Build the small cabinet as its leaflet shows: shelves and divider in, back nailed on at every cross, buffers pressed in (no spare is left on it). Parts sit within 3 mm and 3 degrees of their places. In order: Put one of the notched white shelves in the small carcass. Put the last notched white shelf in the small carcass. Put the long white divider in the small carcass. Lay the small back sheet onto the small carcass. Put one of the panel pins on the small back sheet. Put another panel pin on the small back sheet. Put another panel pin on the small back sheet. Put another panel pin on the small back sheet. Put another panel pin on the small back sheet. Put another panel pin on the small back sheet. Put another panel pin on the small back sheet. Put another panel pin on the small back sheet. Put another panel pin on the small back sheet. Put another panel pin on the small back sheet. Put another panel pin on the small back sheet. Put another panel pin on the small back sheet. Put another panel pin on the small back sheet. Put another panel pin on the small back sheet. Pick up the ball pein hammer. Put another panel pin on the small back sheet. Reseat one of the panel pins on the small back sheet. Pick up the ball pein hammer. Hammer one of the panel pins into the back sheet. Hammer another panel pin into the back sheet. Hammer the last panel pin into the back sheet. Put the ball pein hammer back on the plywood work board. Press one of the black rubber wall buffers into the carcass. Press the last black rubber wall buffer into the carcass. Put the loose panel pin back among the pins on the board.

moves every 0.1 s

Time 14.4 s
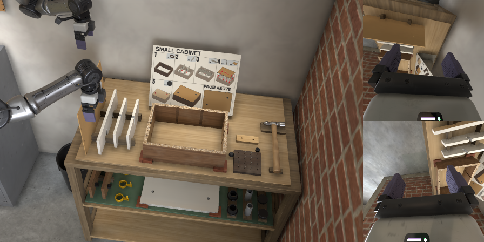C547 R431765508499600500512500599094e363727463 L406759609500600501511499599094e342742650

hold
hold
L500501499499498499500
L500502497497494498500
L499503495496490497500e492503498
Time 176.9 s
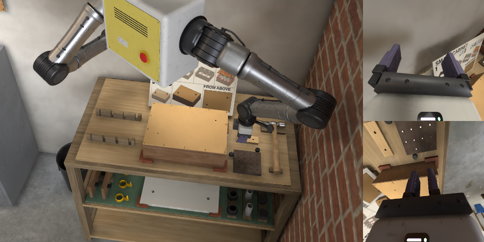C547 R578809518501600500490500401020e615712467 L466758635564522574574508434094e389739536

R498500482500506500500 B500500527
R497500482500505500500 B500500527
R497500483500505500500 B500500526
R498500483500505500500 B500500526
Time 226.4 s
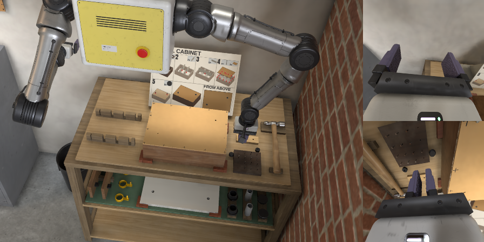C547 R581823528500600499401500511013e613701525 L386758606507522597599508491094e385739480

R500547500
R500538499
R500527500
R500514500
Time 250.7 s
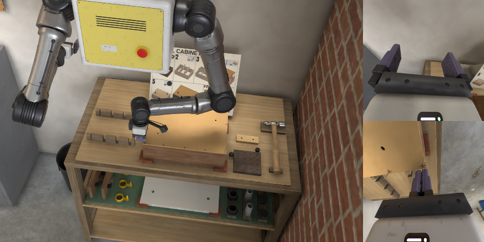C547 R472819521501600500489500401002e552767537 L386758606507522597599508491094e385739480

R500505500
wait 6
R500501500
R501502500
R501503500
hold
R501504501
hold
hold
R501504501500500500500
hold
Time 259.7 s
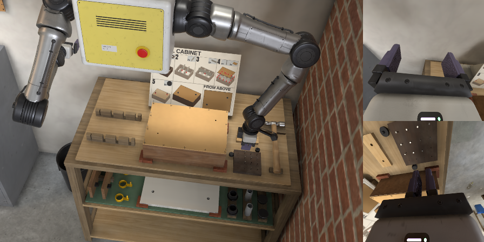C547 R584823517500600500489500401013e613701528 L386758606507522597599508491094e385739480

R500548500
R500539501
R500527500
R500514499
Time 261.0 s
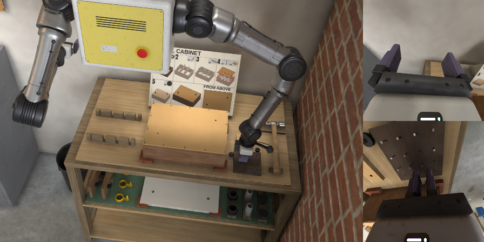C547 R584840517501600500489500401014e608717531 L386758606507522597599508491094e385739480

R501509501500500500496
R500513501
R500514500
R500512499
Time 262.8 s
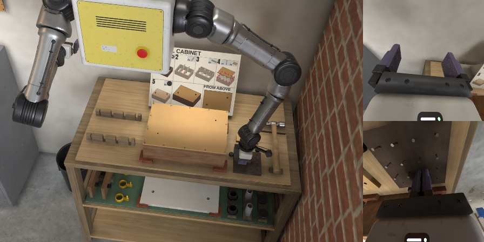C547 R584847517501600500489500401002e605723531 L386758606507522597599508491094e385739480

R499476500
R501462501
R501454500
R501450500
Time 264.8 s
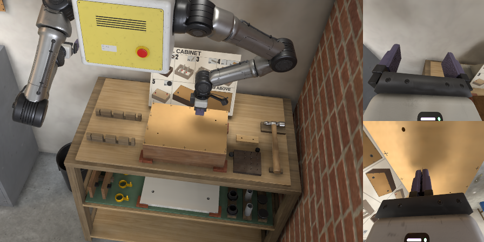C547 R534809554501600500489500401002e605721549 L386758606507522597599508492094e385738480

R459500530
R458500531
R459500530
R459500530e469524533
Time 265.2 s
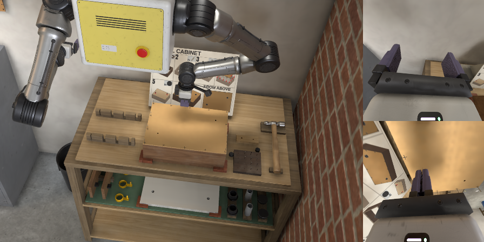C547 R518809566501600500489500401002e594733561 L386758606507522597599508492094e385738480

R459502530
R460509529
R464516525
R476520516
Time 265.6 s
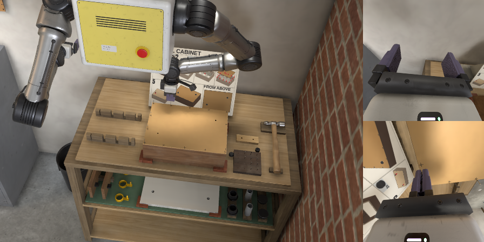C547 R502813578501600500489500401002e580743573 L386758606507522597599508492094e385739480

R490519507
R499512501
hold
hold
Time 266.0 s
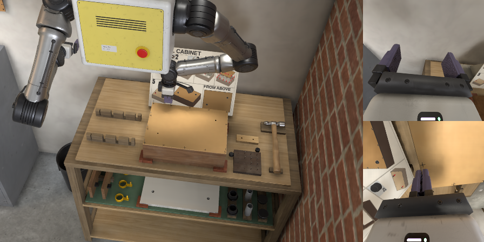C547 R499818580501600500489500401002e576745574 L386758606507522597599508491094e385739480

R500500500
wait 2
R500502500
R500505499
R500505499
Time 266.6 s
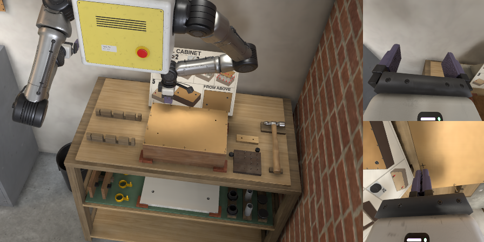C547 R499819580501600500489500401002e576745573 L386758606507522597599508491094e385739480

R500504499
hold
hold
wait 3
R500501500
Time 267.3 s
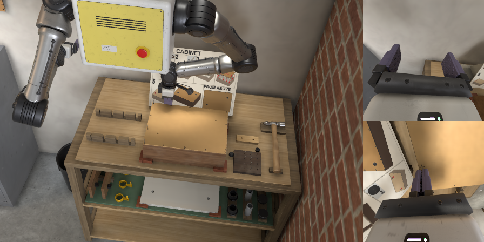C547 R499820580501600500489500401002e576746573 L386758606507522597599508491094e385739480

R500502500
R500502500
R501503500
hold
R501504499
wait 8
R500505499
R500506499
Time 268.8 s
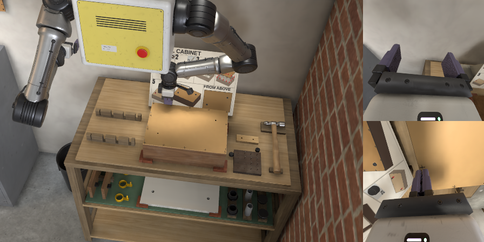C547 R499820580501600500489500401002e576746573 L386758606507522597599508491094e385739480

hold
R501507499
R501508499
hold
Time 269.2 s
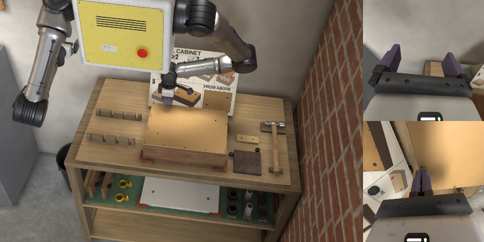C547 R499820580501600500489500401002e576746573 L386758606507522597599508491094e385739480

hold
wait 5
R500505499
R500503499
R500502499
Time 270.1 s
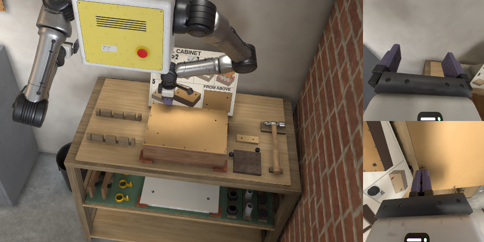C547 R499820580501600500489500401002e576746573 L386758606507522597599508491094e385739480

R500500499
hold
hold
R500500500
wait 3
R500500501500500500515
R500500501500500500510
hold
hold
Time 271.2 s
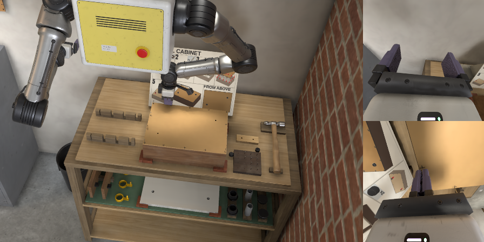C547 R499820580501600500489500401004e576746573 L386758606507522597599508491094e385739480

hold
hold
hold
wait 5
R500489499e503495504
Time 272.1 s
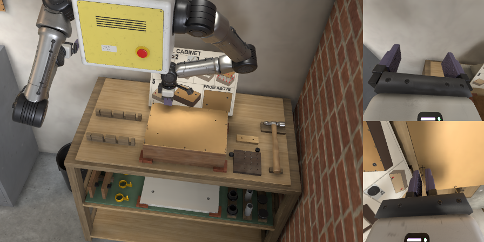C547 R499820580501600500489500401012e576746573 L386758606507522597599508491094e385739480

R502479497
R516479490
R531487481
R542493474
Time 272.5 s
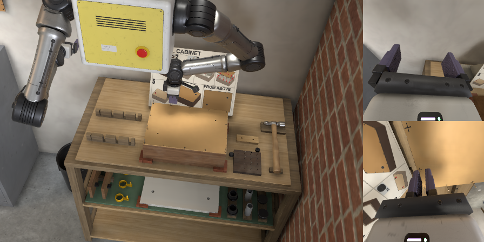C547 R505813576501600500489500401012e583741571 L386758606507522597599508491094e385738480

R543497473
R542500473
R542501473
R542500473e529472473
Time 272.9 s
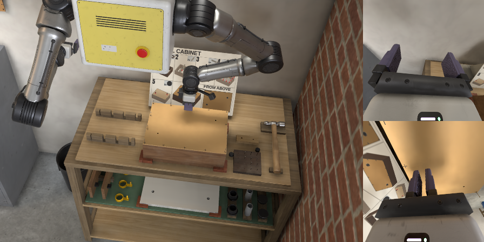C547 R524812563501600500489500401012e596732558 L386758606507522597599508491094e385738480

R542500473
R543500474
R543500473
R543500473
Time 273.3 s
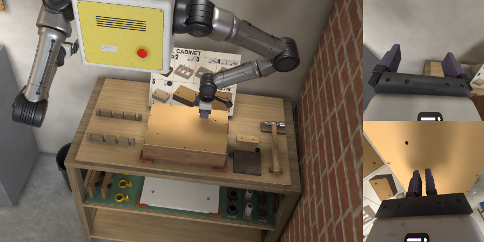C547 R542812552501600500489500401012e606719547 L386758606507522597599508491094e385738480

R543501474500500500504
R543501474
R543500473
R542500473500500500497
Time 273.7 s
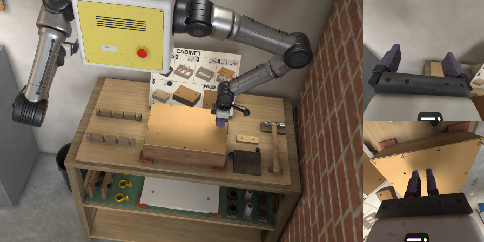C547 R559813541501600500489500401016e612706536 L386758606507522597599508491094e385739480

R542500473
R542500473
R541500473500500500507
R539505475
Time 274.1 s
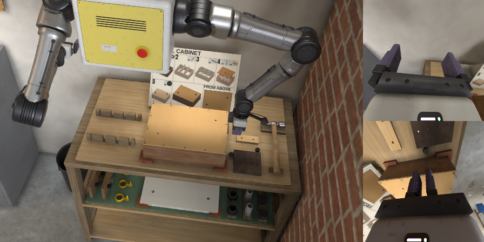C547 R576813530500600500490500401013e615695529 L386758606507522597599508491094e385739480

R535512478
R525526485
R514539492
R504548497e490543514
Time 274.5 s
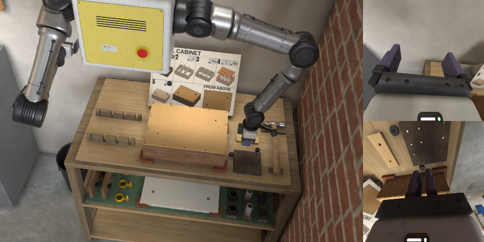C547 R585825524500600500489500401013e614700529 L386758606507522597599508491094e385739480

R501548499
R500539501
R499527500
R500514500
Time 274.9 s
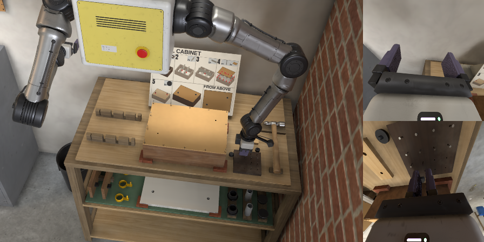C547 R585839524500600500489500401013e609715533 L386758606507522597599508491094e385739480

R500505500500500499504
hold
hold
hold
R500500500500500500497
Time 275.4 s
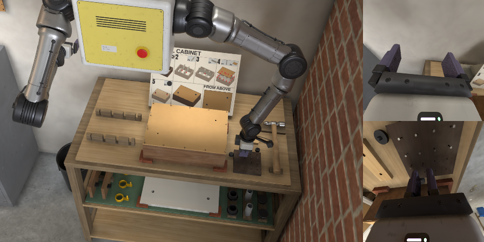C547 R585840524501600500489500401017e609716533 L386758606507522597599508491094e385739480

hold
hold
hold
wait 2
R499505500
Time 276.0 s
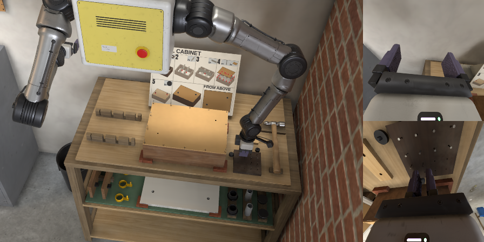C547 R585840524501600500489500401014e609716533 L386758606507522597599508491094e385739480

R499510500500500500496
R498514500
R500514499
R500512500
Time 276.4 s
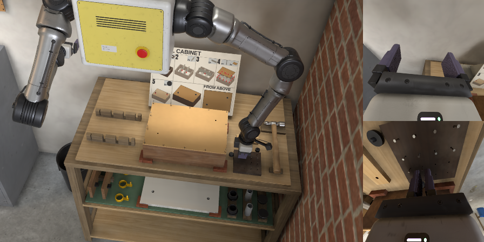C547 R584844524501600500490500401010e606720533 L386758606507522597599508491094e385739480

R500509500
R500505500
R500502500
hold
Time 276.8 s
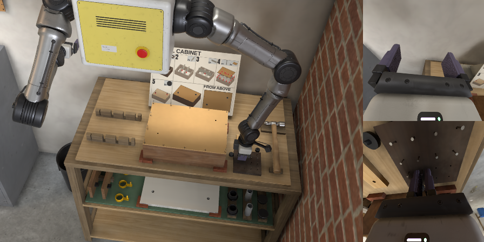C547 R584847524501600500489500401010e605723533 L386758606507522597599508491094e385739480

R500500500500500500490
hold
hold
hold
hold
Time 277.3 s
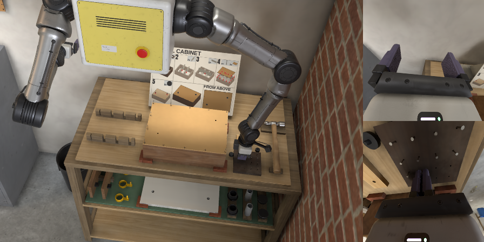C547 R584847524501600500489500401002e605723533 L386758606507522597599508491094e385739480

hold
hold
hold
R500489500
R500477500
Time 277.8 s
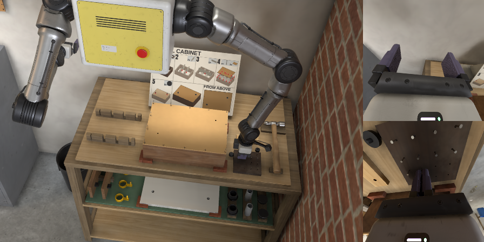C547 R584845524501600500489500401002e606722533 L386758606507522597599508491094e385739480

R501464500
R500456500
R500451500
R499450499
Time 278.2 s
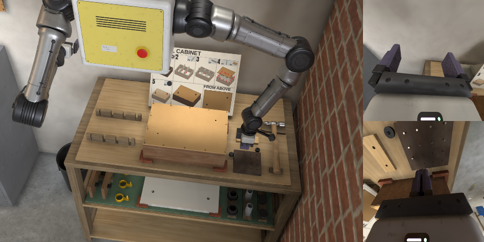C547 R584826524501600500489500401002e612706531 L386758606507522597599508491094e385739480

R495452499
R488456500
R476468500
R463480499
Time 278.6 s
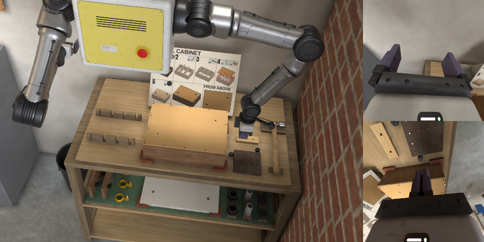C547 R578811523501600500489500401002e615692527 L386758606507522597599508491094e385739480

R454492498
R450498497
R450500497e493534512
R449500497
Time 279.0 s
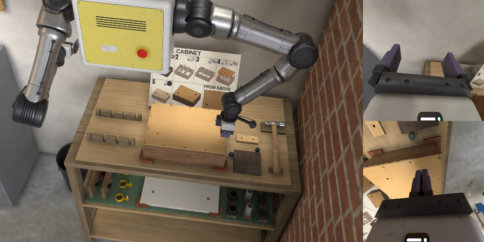C547 R558809522501600500489500401002e614701529 L386758606507522597599508492094e385739480

R450500497
R450500495
R450500496
R450501498
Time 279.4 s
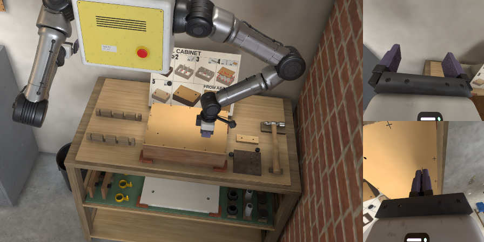C547 R537809521501600500489500401002e608718533 L386758606507522597599508492094e385739480

R450501498
R450501497e471546508
R450500496
R450500497
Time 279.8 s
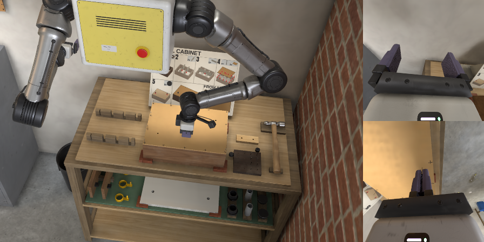C547 R519809521501600500489500401002e596737536 L386758606507522597599508492094e385739480

R451500496
R452502496e460538502
R454509496
R458516498
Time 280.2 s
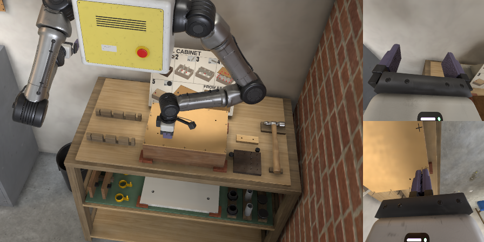C547 R498812519501600500489500401002e579753536 L386758606507522597599508492094e385739480

R472520498
R488519499
R498512500
hold
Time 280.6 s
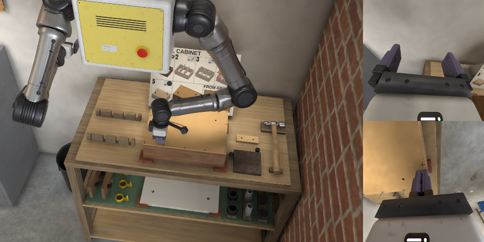C547 R492818519501600500489500401002e571758536 L386758606507522597599508491094e385739480

hold
R501500500
hold
hold
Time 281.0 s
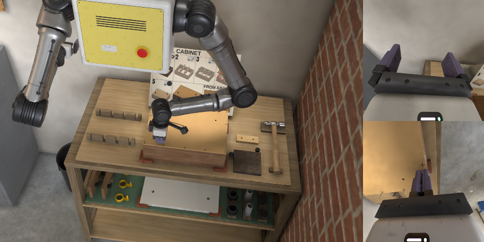C547 R492818519501600500489500401002e572758536 L386758606507522597599508491094e385738480

hold
R500502500
R500504500
R499505500
R499504500
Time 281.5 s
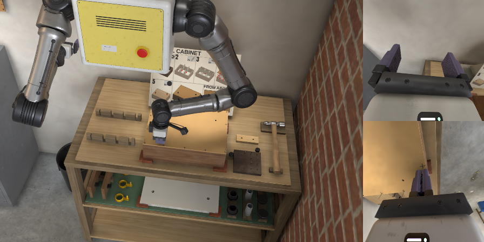C547 R492819519501600500489500401002e571758536 L386758606507522597599508491094e385738480

hold
hold
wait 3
R500501500
R500502500
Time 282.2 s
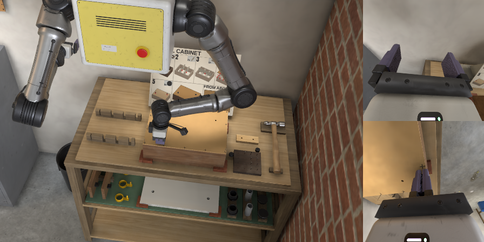C547 R492820519501600500489500401002e571758536 L386758606507522597599508491094e385738480

R500502500
R500502500
R501503500
R501504500
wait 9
R501505501
R501506501
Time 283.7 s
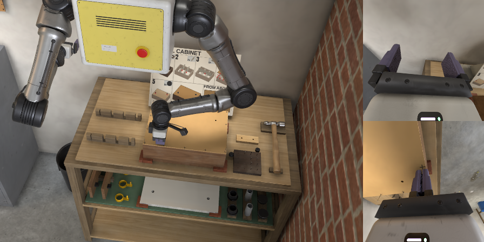C547 R492820519501600500489500401002e571758536 L386758606507522597599508491094e385738480

R501507501
R501508501
hold
hold
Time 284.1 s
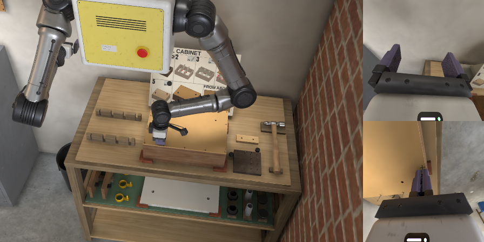C547 R492821519501600500489500401002e571758536 L386758606507522597599508491094e385738480

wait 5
R500507501
R499507501
hold
hold
hold
R500508501
hold
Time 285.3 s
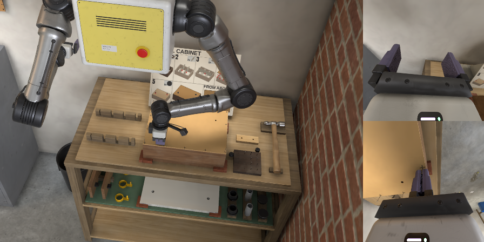C547 R492821519502600500489500401002e571759536 L386758606507522597599508491094e385738480

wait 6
R500505501
R500504501
R500502500e500500504
R500501500
hold
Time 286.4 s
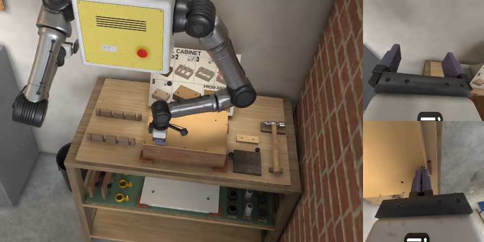C547 R492821519501600500489500401002e571759536 L386758606507522597599508491094e385739480

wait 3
R500501500500500500514
R500501500500500500510
hold
hold
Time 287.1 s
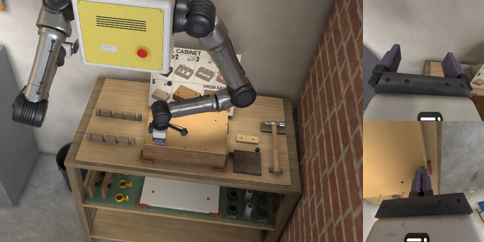C547 R492821519501600500489500401007e571759537 L386758606507522597599508491094e385739480

hold
hold
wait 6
R500489500
R502478501
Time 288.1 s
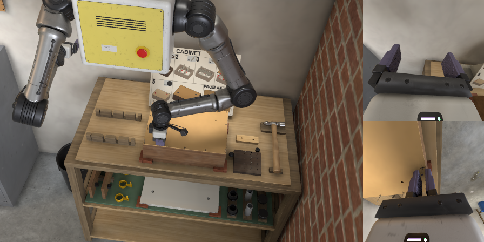C547 R492821519501600500489500401012e571758536 L386758606507522597599508491094e385739480

R517477503
R535485505
R548493506
R550498506e543463504
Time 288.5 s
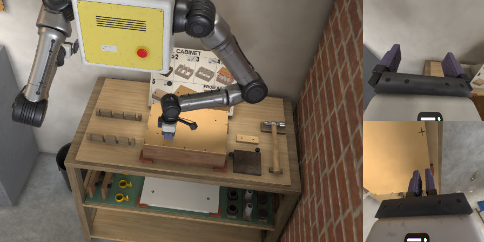C547 R501813520501600500489500401012e583750536 L386758606507522597599508491094e385738480

R550500507
R550501508
R551501507
R551500506
